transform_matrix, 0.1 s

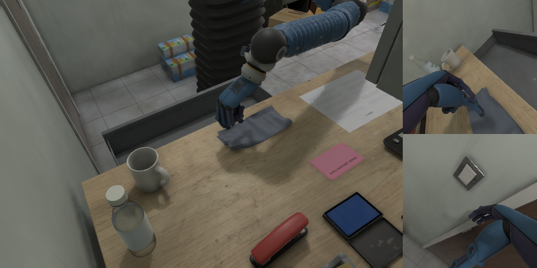R 845 87 516, 0 0 -100, 100 0 0, 116, tips 15 -27 139, 23 111 142, 6 111 142, -11 111 137. L 513 846 210, -5 0 -100, -100 0 5, 13, tips 17 -21 144, 15 -64 142, 6 -34 80, -9 -32 71. Camera 850 1355 777, -29 -65 -71, -87 48 -9
right matrix: 0.000 1.000 -0.002 0.845 1.000 0.000 -0.003 0.087 -0.003 -0.002 -1.000 0.516; gripper: 0.116; thumb: 0.015 -0.027 0.139; index: 0.023 0.111 0.142; middle: 0.006 0.111 0.142; ring: -0.011 0.111 0.137
left matrix: -0.002 -0.999 -0.049 0.513 -1.000 0.002 0.000 0.846 0.001 0.049 -0.999 0.210; gripper: 0.013; thumb: 0.017 -0.021 0.144; index: 0.015 -0.064 0.142; middle: 0.006 -0.034 0.080; ring: -0.009 -0.032 0.071

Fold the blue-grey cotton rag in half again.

right matrix: 0.000 1.000 -0.002 0.844 1.000 0.000 -0.001 0.087 -0.001 -0.002 -1.000 0.516
left matrix: -0.002 -0.999 -0.040 0.540 -1.000 0.002 0.003 0.852 -0.003 0.040 -0.999 0.205; gripper: 0.012; thumb: 0.016 -0.019 0.143; index: 0.015 -0.065 0.142; middle: 0.007 -0.034 0.080
